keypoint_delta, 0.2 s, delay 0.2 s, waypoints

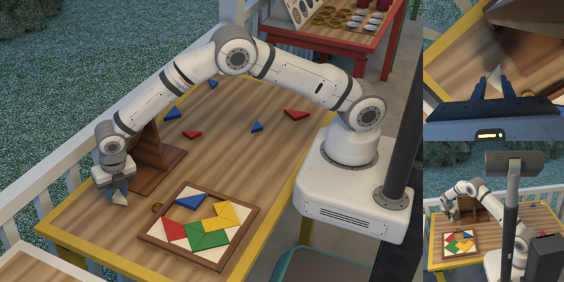R -274 916 975, -7 99 12, 86 0 51, 33. Base. Camera 960, 0 60 80, 100 1 0

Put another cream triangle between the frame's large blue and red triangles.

R517470497506500490486500502 B500500500
